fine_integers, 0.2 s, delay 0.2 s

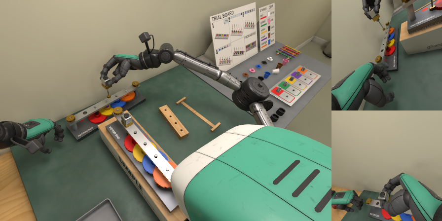R 698 7 195, -8 84 -54, 99 10 1, 19, tips 15 28 124, 23 62 126, 7 62 125, -10 43 56, -22 42 51. L 657 246 59, 0 0 -100, -59 81 0, 32, tips 15 -23 124, 23 -70 125, 6 -70 126, -10 -41 66, -22 -40 59. Base. Camera 201 189 621, 48 -46 -75, -62 -78 8
69801,722,19501,-15150,-16908,-8423,1857,1485,2830,12409,2330,6152,12589,711,6223,12473,-972,4304,5583,-2176,4151,5108,65650,24591,5865,-9703,29862,37,3150,1524,-2343,12406,2349,-6950,12503,633,-7036,12583,-965,-4060,6618,-2152,-3954,5902,0,0,0

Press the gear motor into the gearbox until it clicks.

70739,8196,19163,-15181,-16887,-8462,383,2038,6360,10859,2047,4039,11725,591,4906,11872,-984,4262,5591,-2117,4089,5169,65653,24591,5840,-9704,29868,27,3199,1538,-2331,12407,2409,-7020,12530,630,-7030,12586,-967,-4084,6564,-2119,-3948,5887,0,0,0
